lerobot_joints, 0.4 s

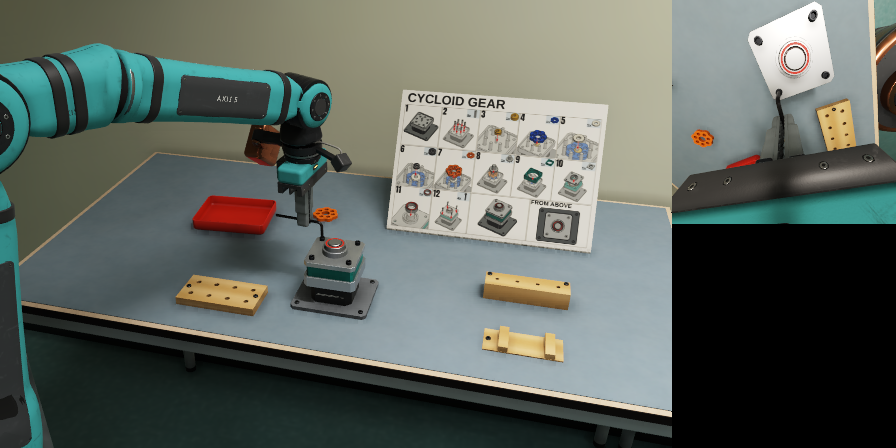R joints 32 4 104 0 72 -108, 588 -328 135, 0 0 -100, -97 24 0, 4. Camera -499 -557 749, 86 14 -49, 15 -99 -1
{"j1.pos": 31.9, "j2.pos": 3.7, "j3.pos": 104.4, "j4.pos": -0.1, "j5.pos": 71.7, "j6.pos": -108.1, "grip.pos": 4}

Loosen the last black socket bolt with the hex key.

{"j1.pos": 32.4, "j2.pos": 2.6, "j3.pos": 105.7, "j4.pos": 0.1, "j5.pos": 71.5, "j6.pos": -128.1, "grip.pos": 0}
